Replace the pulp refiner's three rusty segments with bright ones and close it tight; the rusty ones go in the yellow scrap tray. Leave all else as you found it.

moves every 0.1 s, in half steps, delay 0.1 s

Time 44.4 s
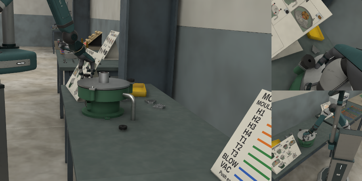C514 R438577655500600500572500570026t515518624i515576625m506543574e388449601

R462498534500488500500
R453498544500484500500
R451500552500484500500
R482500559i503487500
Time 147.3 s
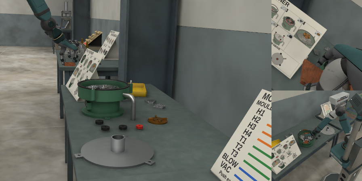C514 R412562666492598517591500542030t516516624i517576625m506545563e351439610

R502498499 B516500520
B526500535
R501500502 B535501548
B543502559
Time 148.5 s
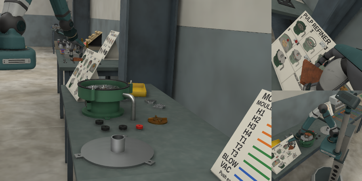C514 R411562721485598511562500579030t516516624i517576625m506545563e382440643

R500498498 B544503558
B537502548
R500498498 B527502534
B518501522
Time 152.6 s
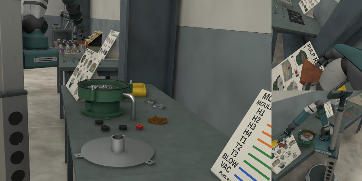C514 R413538744485598510551500586030t518516625i517576625m506545563e389433646

R625516503500524500500
R625528499500524500500
R628532493500524500500
R627532487502522498500
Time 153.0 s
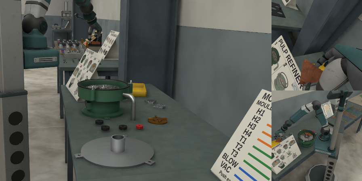C514 R438540745486598511565501576030t518516625i517576625m506545563e397436652

R627532483502522498500
R622532478500522500500
R620532474500522500500
R619536468502520498500
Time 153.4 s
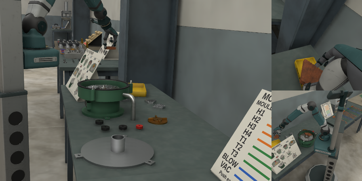C514 R463546743488598513576501565030t518516625i517576625m506545563e408441658

R619540466502520498500
R617548470500520498500
R616560478500518500500
R605578484502514498500
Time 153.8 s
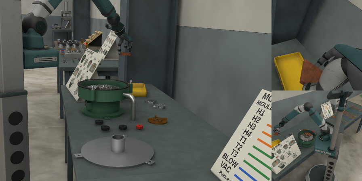C514 R486554737490598515585501553030t518516625i517576625m506545563e420449661

R591596485502512498500
R567610488502510498500
R541620491t501533491
R520620496
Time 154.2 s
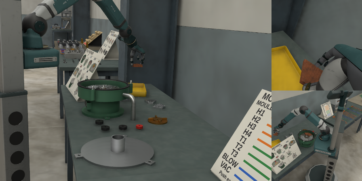C514 R505573735491598516589501545030t517516625i517576625m506545563e434464667

R504612496
R497592494
R495566495
R498536496
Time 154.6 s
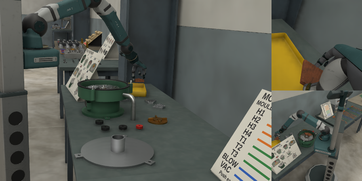C514 R507595734492598516590500544030t516516624i517576625m506545563e441479672

hold
hold
hold
hold
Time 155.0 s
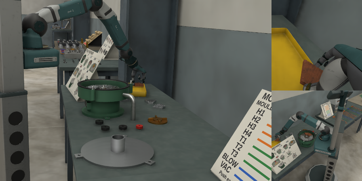C514 R507600734492598516590500544030t516516624i517576625m506545563e442482672

hold
R498498500
hold
R498498500
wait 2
R495508507502502502500
R489518511
R484532518504502502500
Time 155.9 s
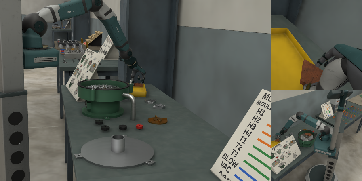C514 R506601735492598517590500544030t516516624i517576625m506545563e442483673

R482540522506502499500
R486546516
R495546507502500500500
R500536500
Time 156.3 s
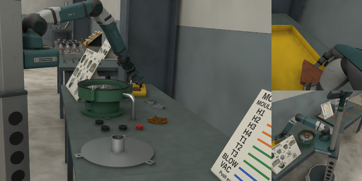C514 R503610738491598520590499543030t516516624i517576625m506545563e443489676

R500526498t502526494i502474493
Rt500509499i500491499
Rt500499500i500501500
R500498500t500497500i500503500
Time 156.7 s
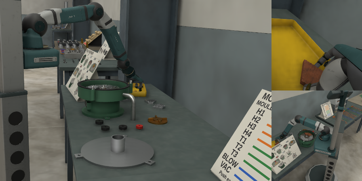C514 R503615738491598520590499543031t516515625i516577626m506545563e444494677

Rt501496500i501505500
Rt500491500i500509500m500499505
Rt499494500i499506500m500498507
Rt499497500m500498508
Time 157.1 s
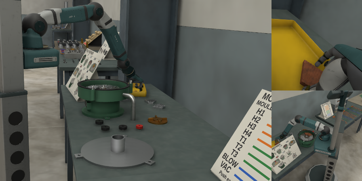C514 R503615738491598520590499543041t516508625i517585626m506544566e444494677

Rt499501500i499500500m500500506
Rm500501504
hold
hold
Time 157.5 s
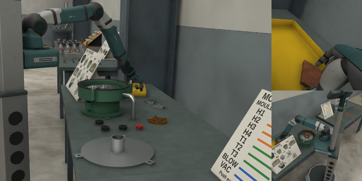C514 R503615738491598520590499543042t515508625i515586626m506543573e444494677

R500484500m500500501
R500468500500502502500
R497444494501512510500
R496432486503524522500
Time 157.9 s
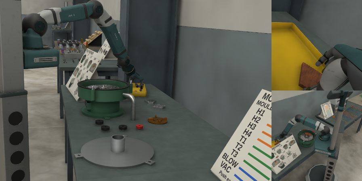C514 R503611738490597520591500542042t515508625i515586626m506544574e443491676

R493440475504540534500t500505500i500495500m500500499
R492460467503552544500t500502500i500498500m499500500
R490480463502560548500t500508500i500492500m500500498
R490490463499564546500t500497500i500503500m500500501
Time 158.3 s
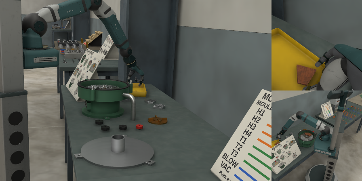C514 R501600733474592529596523514038t515511625i515583626m506544574e442481673

R489498461497566545500
R491500461493566541500
R489500461491566539500
R485498461488568536500i500501500
